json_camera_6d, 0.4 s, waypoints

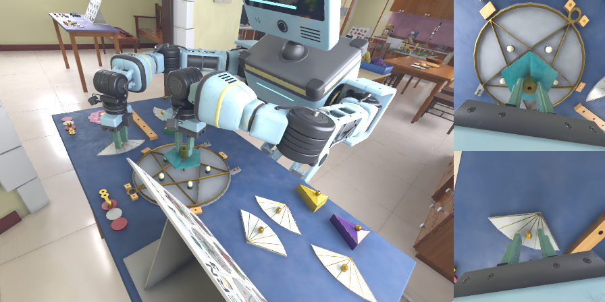R -367 -32 768, -14 80 58, 10 -57 81, 34. L -130 -3 670, -13 80 58, -89 -35 28, 25. Base. Camera 495, 14 -80 -58
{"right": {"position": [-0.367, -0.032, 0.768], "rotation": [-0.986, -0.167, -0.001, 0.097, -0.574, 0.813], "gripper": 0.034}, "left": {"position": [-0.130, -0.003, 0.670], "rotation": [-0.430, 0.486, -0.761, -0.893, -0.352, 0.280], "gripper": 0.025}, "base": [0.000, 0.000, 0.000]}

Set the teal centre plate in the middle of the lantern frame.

{"right": {"position": [-0.367, -0.029, 0.770], "rotation": [-0.987, -0.162, -0.011, 0.085, -0.577, 0.812], "gripper": 0.034}, "left": {"position": [-0.130, 0.000, 0.673], "rotation": [-0.430, 0.486, -0.761, -0.893, -0.352, 0.280], "gripper": 0.000}, "base": [0.000, 0.000, 0.000]}
